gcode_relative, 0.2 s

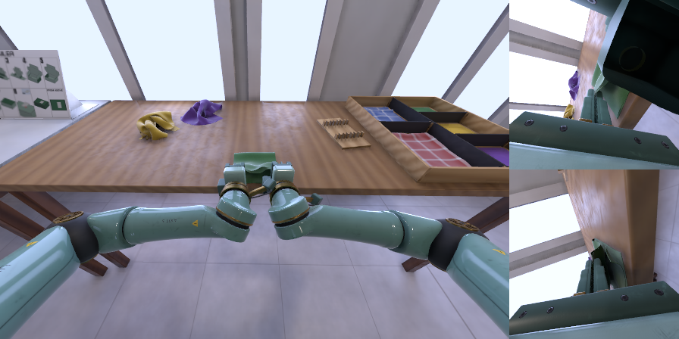R 644 -60 41, 97 6 -24, -24 4 -97, 3. L 639 47 40, 97 3 -25, -25 -6 -97, 2. Base. Head 0 42. Camera 255 0 383, 74 0 -67, 0 -100 0

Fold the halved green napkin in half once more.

T1 G91 G1 X-2.5 Y-1.0 Z-3.1 A0.0 B1.4 C0.2 S5.0
T2 G91 G1 X-3.0 Y-1.0 Z-4.2 A0.0 B1.5 C0.5 S0.0
